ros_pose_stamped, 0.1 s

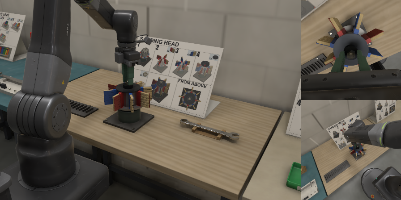R 509 26 174, 0 0 -100, -47 -89 0, 29. Base. Camera -416 -582 603, 79 44 -42, 49 -87 1
pose: {position: {x: 0.5091, y: 0.0255, z: 0.1742}, orientation: {x: 0.971, y: -0.240, z: 0.002, w: 0.001}}
gripper: {position: 0.0290}
base: {forward: 0.0000, left: 0.0000, turn_left: 0.000}

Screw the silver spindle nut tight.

pose: {position: {x: 0.5091, y: 0.0254, z: 0.1743}, orientation: {x: 0.971, y: -0.240, z: 0.002, w: 0.001}}
gripper: {position: 0.0000}
base: {forward: -0.0001, left: 0.0001, turn_left: 0.000}
